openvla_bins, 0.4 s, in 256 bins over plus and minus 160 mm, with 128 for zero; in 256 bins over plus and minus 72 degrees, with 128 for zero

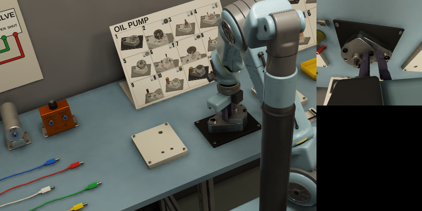R 221 21 1392, 12 78 61, -73 49 -48, 16. Camera 972, -12 -78 -61

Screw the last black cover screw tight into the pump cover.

129 128 129 126 116 118 84
